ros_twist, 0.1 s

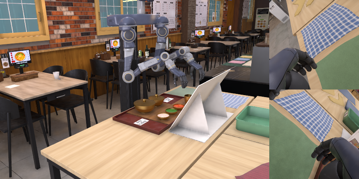R 390 -11 81, 1 0 -100, 99 13 1, 52, tips 15 16 124, 21 82 125, 4 83 125, -12 80 122, -28 82 109. L 421 178 100, 1 -1 -100, -100 -3 -1, 51, tips 15 -16 124, 21 -80 125, 4 -83 125, -12 -80 122, -28 -82 110. Base. Camera 1225 -1452 547, -64 72 -28, 75 66 -4

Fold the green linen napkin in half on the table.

right_twist: {linear: {x: 0.022, y: 0.007, z: -0.082}, angular: {x: -0.01, y: -0.01, z: 0.03}}
right_gripper: {position: 0.046}
right_thumb: {thumb_x: 0.000, thumb_y: 0.000, thumb_z: 0.000}
right_index: {index_x: 0.000, index_y: 0.000, index_z: 0.000}
right_middle: {middle_x: 0.000, middle_y: 0.000, middle_z: 0.000}
right_ring: {ring_x: 0.000, ring_y: 0.000, ring_z: 0.000}
right_little: {little_x: 0.000, little_y: 0.000, little_z: 0.000}
left_twist: {linear: {x: -0.062, y: 0.024, z: -0.104}, angular: {x: -0.03, y: -0.01, z: -0.38}}
left_gripper: {position: 0.046}
left_thumb: {thumb_x: 0.000, thumb_y: -0.011, thumb_z: -0.001}
left_index: {index_x: 0.000, index_y: 0.000, index_z: 0.000}
left_middle: {middle_x: 0.000, middle_y: 0.000, middle_z: 0.000}
left_ring: {ring_x: 0.000, ring_y: 0.000, ring_z: 0.000}
left_little: {little_x: 0.001, little_y: 0.021, little_z: 0.001}
cmd_vel: {linear: {x: 0.000, y: 0.000}, angular: {z: 0.00}}
